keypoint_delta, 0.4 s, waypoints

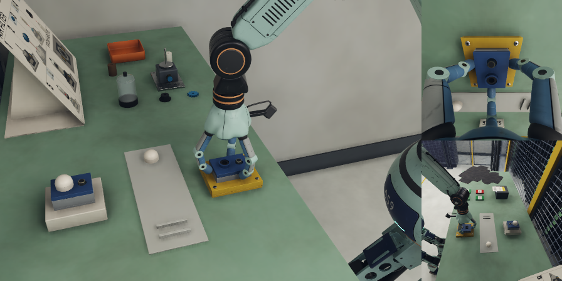R 28 582 757, -1 100 0, -23 0 -97, 66, tips 0 -42 146, 37 20 146, -35 19 146. Base. Camera 620, -1 57 82, 100 1 0

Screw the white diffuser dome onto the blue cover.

R499485500501500504499500495t500500500i500501501m498502501 B500500500
